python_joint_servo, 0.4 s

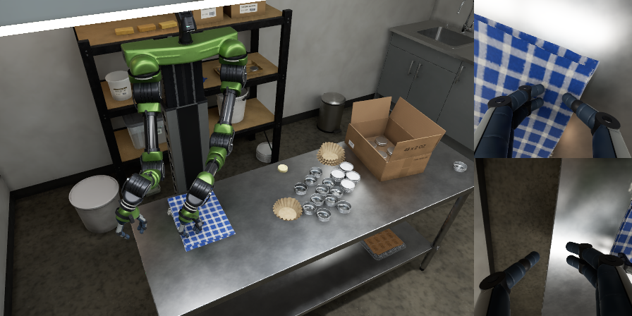R joints 20 30 98 -32 -102 -137, 579 -463 115, 0 2 -100, -22 97 2, 40, tips 0 -29 145, 12 28 147, -12 28 147. L joints -37 45 54 26 -70 137, 606 -232 23, 0 2 -100, 21 -98 -2, 27, tips 0 23 146, 12 -21 146, -12 -21 146. Torso joints 625. Camera 1586 -471 1241, -70 33 -63, 43 90 0
right.servo_j([0.351, 0.521, 1.716, -0.566, -1.782, -2.396])
right.gripper.move(0.040)
right.move_thumb(0.000, -0.029, 0.145)
right.move_index(0.012, 0.028, 0.147)
right.move_middle(-0.012, 0.028, 0.147)
left.servo_j([-0.650, 0.793, 0.944, 0.448, -1.215, 2.389])
left.gripper.move(0.027)
left.move_thumb(0.000, 0.023, 0.146)
left.move_index(0.012, -0.021, 0.146)
left.move_middle(-0.012, -0.021, 0.146)
torso.move(0.625)

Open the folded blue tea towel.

right.move_thumb(0.000, -0.030, 0.145)
left.servo_j([-0.649, 0.794, 0.935, 0.451, -1.209, 2.385])
left.gripper.move(0.028)
left.move_thumb(0.000, 0.023, 0.145)
left.move_index(0.012, -0.022, 0.146)
left.move_middle(-0.012, -0.022, 0.146)
